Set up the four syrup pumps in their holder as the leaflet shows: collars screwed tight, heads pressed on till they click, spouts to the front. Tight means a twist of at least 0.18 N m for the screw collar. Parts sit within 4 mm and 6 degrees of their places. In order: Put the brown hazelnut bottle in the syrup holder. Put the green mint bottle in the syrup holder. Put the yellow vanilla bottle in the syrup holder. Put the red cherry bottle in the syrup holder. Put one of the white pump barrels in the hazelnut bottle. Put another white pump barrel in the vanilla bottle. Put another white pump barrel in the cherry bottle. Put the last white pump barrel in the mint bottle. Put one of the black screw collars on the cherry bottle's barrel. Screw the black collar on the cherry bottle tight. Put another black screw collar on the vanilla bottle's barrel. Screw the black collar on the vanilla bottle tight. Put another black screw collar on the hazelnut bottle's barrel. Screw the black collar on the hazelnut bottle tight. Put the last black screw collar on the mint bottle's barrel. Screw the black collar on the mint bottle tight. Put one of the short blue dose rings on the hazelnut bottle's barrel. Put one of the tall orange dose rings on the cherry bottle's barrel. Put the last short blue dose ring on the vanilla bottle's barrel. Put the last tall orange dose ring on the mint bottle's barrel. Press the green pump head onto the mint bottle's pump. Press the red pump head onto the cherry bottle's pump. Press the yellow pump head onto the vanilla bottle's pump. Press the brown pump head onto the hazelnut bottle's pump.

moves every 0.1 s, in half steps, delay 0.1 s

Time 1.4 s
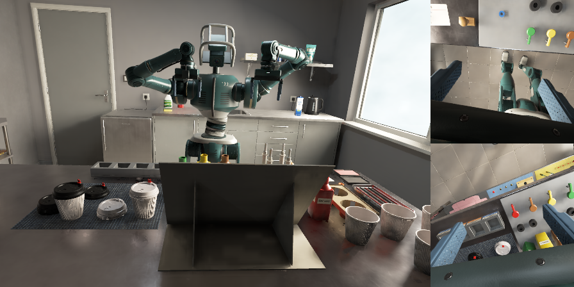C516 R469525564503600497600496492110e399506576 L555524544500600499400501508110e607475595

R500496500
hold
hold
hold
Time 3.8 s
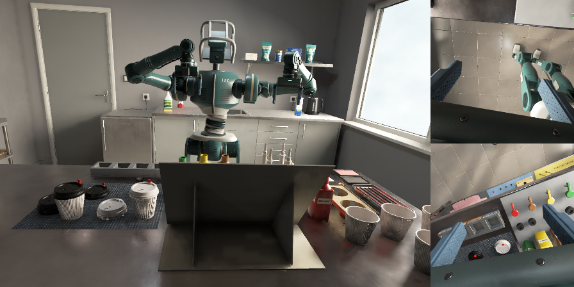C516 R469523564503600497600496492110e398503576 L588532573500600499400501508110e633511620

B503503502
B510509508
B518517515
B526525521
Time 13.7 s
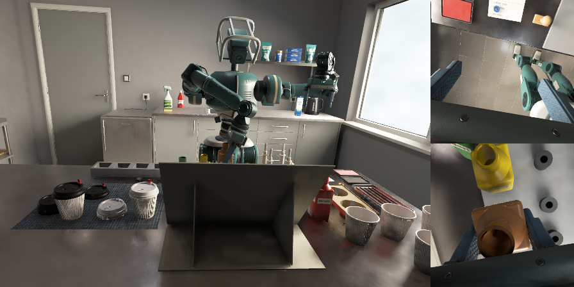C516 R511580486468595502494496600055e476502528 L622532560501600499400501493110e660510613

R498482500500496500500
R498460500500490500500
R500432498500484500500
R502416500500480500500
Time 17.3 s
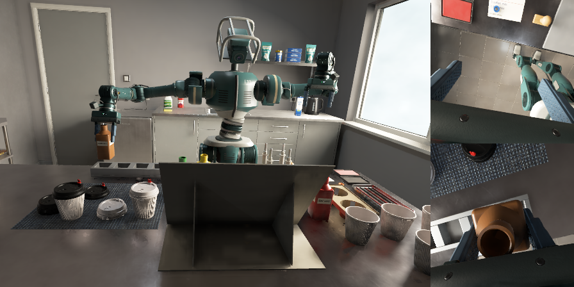C516 R376576516497595468400496499055e392531607 L622532560501600499400501493110e660511613

R482518505
R494506501
hold
hold
R502506502
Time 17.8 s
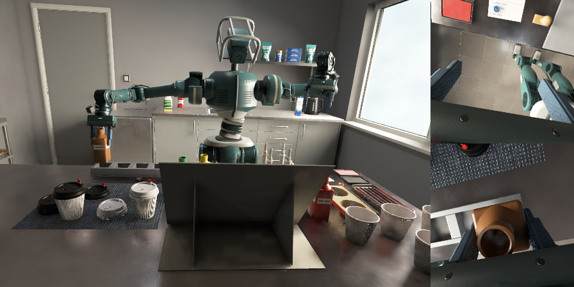C516 R372580517499595468400497494055e392532608 L622532560501600499400501493110e660510613

R503514504
R503522504e499492504
R502526502e498488502
R500528502e498486500
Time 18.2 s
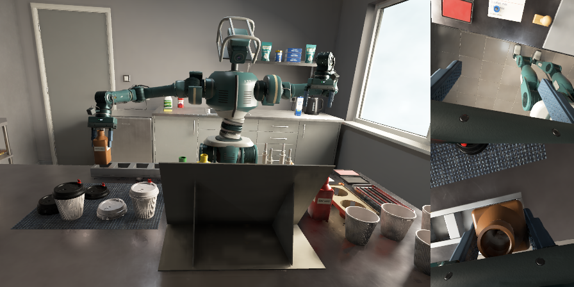C516 R372582517499595469400497495055e392531608 L622532560501600499400501493110e660510613

R500530500e498484498
R500532500e497484496
R500530500e497484492
R500522500
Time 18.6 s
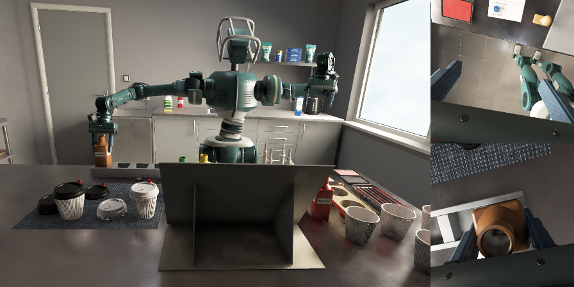C516 R372589517499595468400497495055e391528608 L622532560501600499400501493110e660510613

R500516502
hold
hold
hold
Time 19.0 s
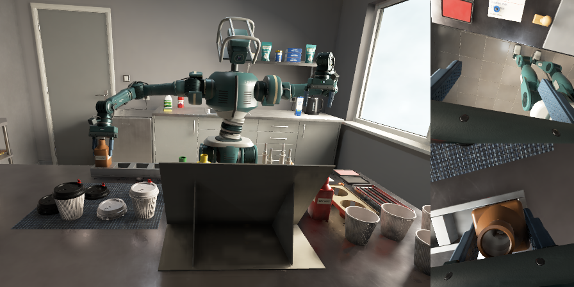C516 R373592517499595468400497495055e391527607 L622532560501600499400501493110e660510613

hold
R500502500502500500514
R500502500502500502511
hold
R500500500500500500500
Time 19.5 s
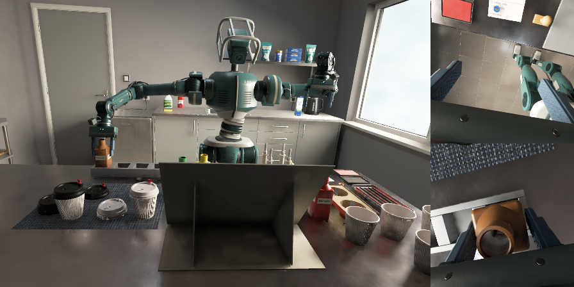C516 R372592517498595469400496495067e391527607 L622532560501600499400501493110e660510613

R500494502
R499482506
R499464510
R499444518
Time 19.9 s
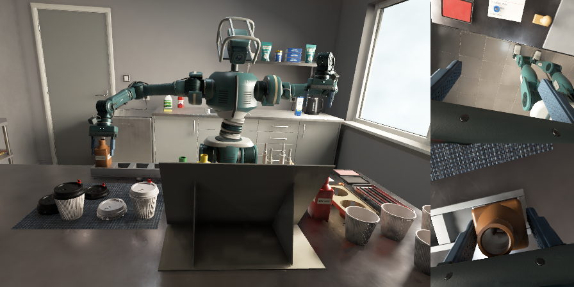C516 R372591518498595469400496495066e391527608 L622532560501600499400501493110e660510613

R500426524500498500500
R502414526500496500500
R511414517500492500516
R525424502500486500500
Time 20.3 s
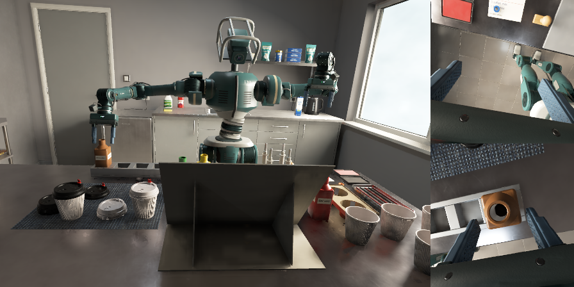C516 R372577522499595468400496493066e392528614 L622532560501600499400501493110e660510613

R546446483500480500500
R569468464500474500500e495488466
R590484450502470500500e495486452
R599494443500470500500
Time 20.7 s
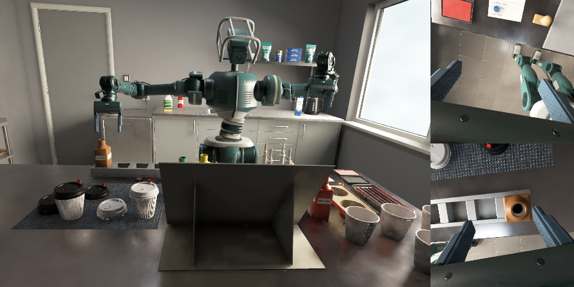C516 R381565519503595468402496480082e391527611 L622532560501600499400501493110e660510613

R600500441500470500500
R601504443500470498500
R603500443500470498500
R603500445500470498500
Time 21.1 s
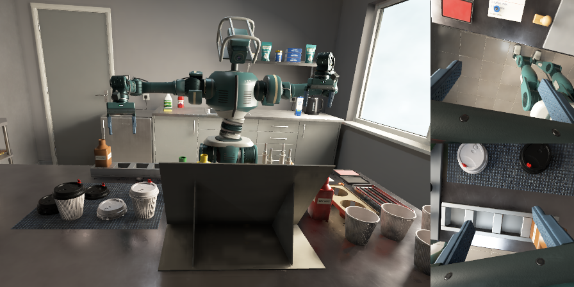C516 R399564508508595470408496462082e391521598 L622532560501600499400501493110e660510613

R601500445500470500500
R599498443498470500500
R599500443498470500500
R599506445500470498500e534468414
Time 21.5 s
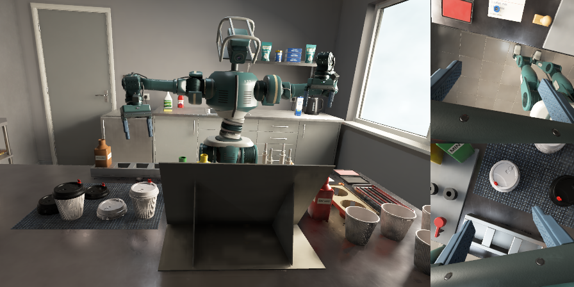C516 R421564495515595473418496443082e394514582 L622532560501600499400501493110e660510613

R599510445500470498500
R599512445498470500500
R597516447498472500500
R591516448500474500500
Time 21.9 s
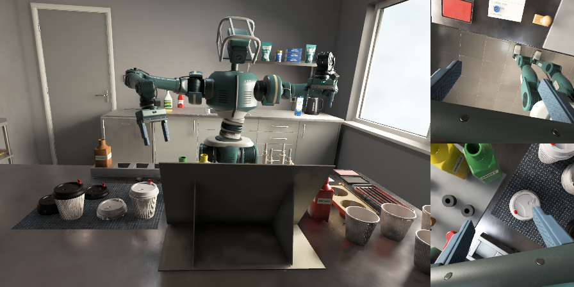C516 R445566481521595477435496425082e402509564 L622532560501600499400501493110e660510613

R577514456500476498500
R558510467498482498500
R536506481498490500500
hold
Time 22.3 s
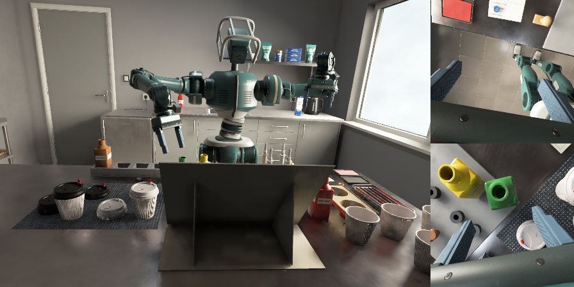C516 R460569472525595481447497415082e412509550 L622532560501600499400501493110e660510613

hold
R498500500
R500500500
R502506498
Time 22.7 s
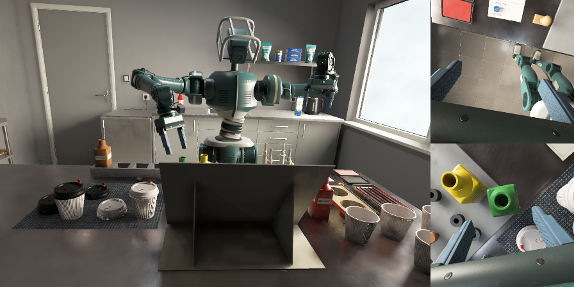C516 R463569471525595481450496414082e414509548 L622532560501600499400501493110e660510613

R504516497
R505534495500502500500
R511550490500504500500e512514486
R516560488500504498500e517516481
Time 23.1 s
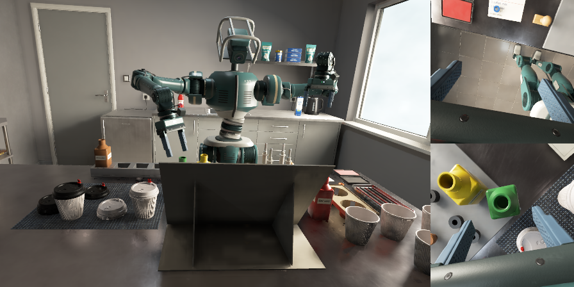C516 R464572470525595481449496414082e414510548 L622532560501600499400501493110e660510613

R520564487
R519564489500502500500
R517556489
R513544492
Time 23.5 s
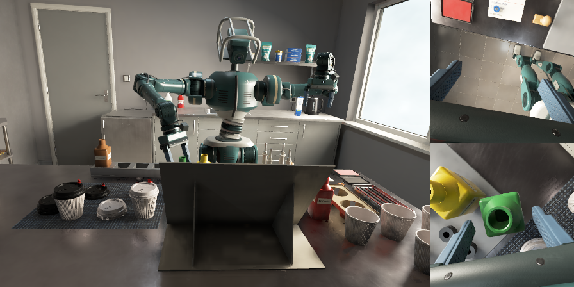C516 R467584468526595480448496415082e418515544 L622532560501600499400501493110e660510613

R507528495
R504514497
hold
hold
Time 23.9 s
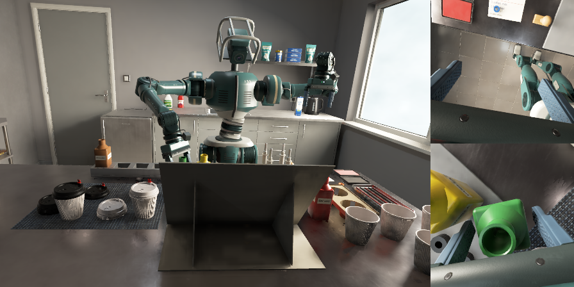C516 R470592466525595480447496415082e421518541 L622532560501600499400501493110e660510613

R500500500500500500460
R500500498500500500460
R500500500500500500460
R500500500500500500460
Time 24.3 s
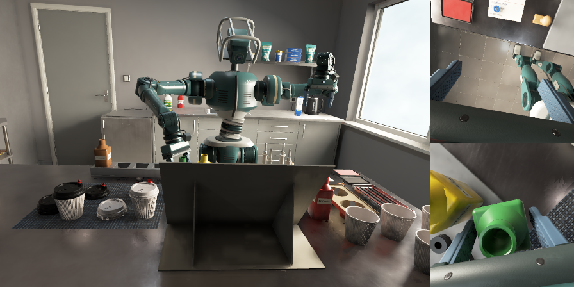C516 R470592466525595480447496415074e421518541 L622532560501600499400501493110e660510613

R500500500500500500460
R500500500500500500490
R500498500500500500490
R500490500500500500490
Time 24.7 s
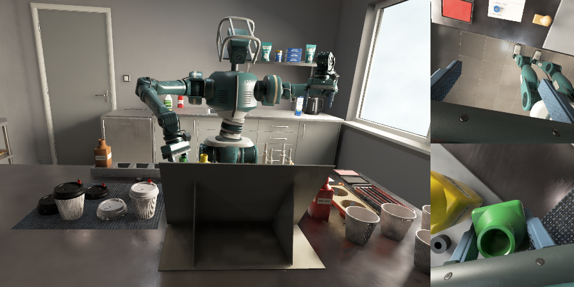C516 R470592466525595480447496415056e421518541 L622532560501600499400501493110e660510613

R500480500
R500462500
R500450500
R502448500
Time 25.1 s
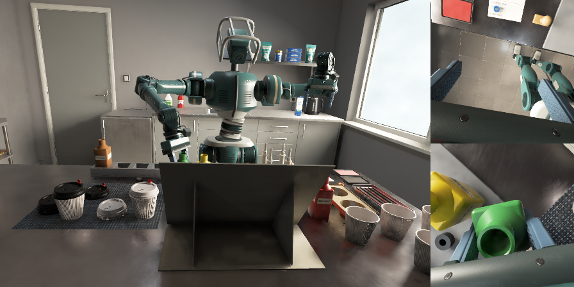C516 R470587466525595480447496415055e420516542 L622532560501600499400501493110e660510613

R502458500
R500476500
R500492500
hold
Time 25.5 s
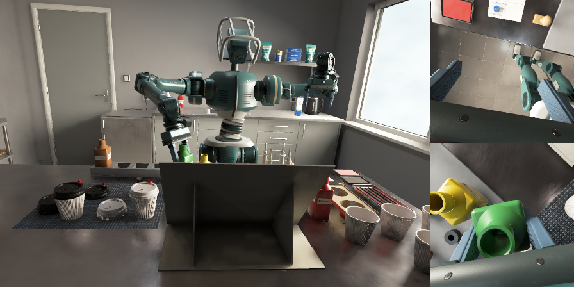C516 R470580466525595480447496415055e420513543 L622532560501600499400501493110e660510613

hold
R487488508500504500500
R472474516500510500500
R453456527500518500500
R441444537502524500500e451472554
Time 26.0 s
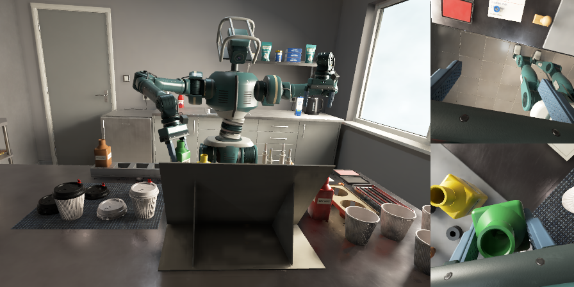C516 R466576469524595479443496418055e417512545 L622532560501600499400501493110e660510613

R432436544502528500500e447472564
R426440549502530500500e446480573
R417454555500532500500
R411470557500532500500
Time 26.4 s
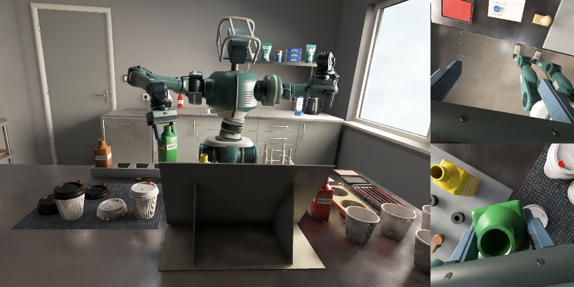C516 R451564479520595474427497431055e406507558 L622532560501600499400501493110e660510613

R406486562502530502500
R404496563502530502500
R402500563502530500500
R402502561502532500500
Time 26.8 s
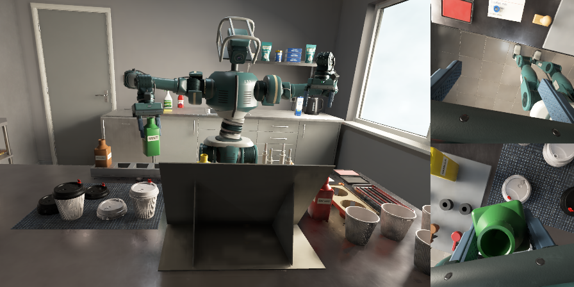C516 R431561492513595471414496449055e396511576 L622532560501600499400501493110e660510613

R406510560502532500500
R409522558500530502500
R415540555500530502500
R419554552502530500500
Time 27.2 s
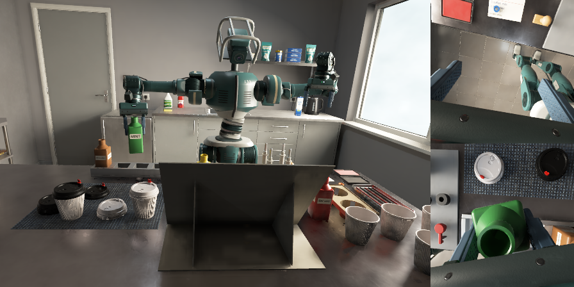C516 R414563504508595469406497467055e391519594 L622532560501600499400501493110e660510613

R426560547502530500500e501536564
R433560542500528500500e504532554
R450550534500522502500e504524544
R463536526502514502500
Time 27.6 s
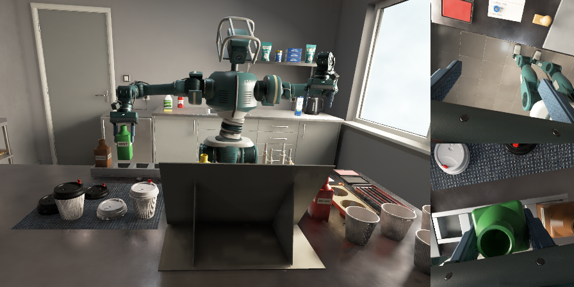C516 R397576516501595469401497490055e391527607 L622532560501600499400501493110e660510613

R482516513500508500500
hold
R500500500
hold
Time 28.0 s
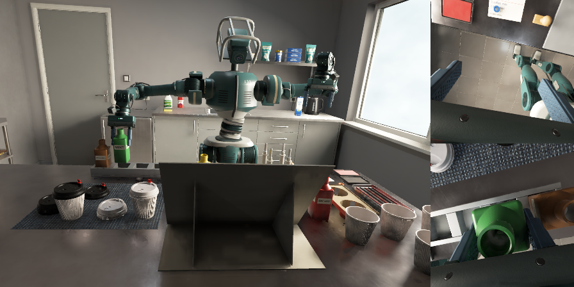C516 R393580519499595469400497495055e392528611 L622532560501600499400501493110e660510613

R500502500
R502508500
R502514498
R502520498
R500526500500500502500
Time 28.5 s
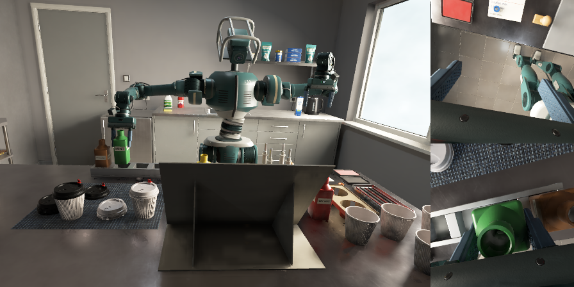C516 R393582518499595469400497495055e391528611 L622532560501600499400501493110e660510613

R500530500
R500530500
R500530500
R500532500
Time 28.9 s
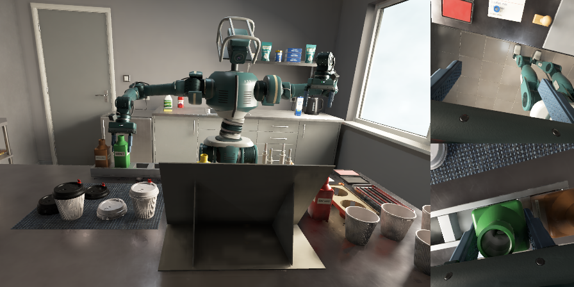C516 R393588518498595469400496495055e391527610 L622532560501600499400501493110e660510613

R500524500
R500514500
R500506502
hold
